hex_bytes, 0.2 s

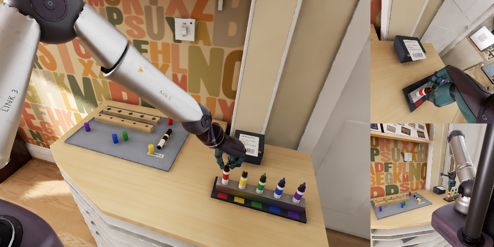R 136 512 477, 1 100 -1, 96 -1 27, 14, tips 15 31 125, 24 59 125, 5 60 125, -10 43 56, -22 42 51. Base. Camera 643, 0 59 80, 100 0 0

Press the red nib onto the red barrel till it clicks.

8CD7356EE7FD80278D94A7FF7937FF8008857FF8008877FE8017E38308087E583C800800800
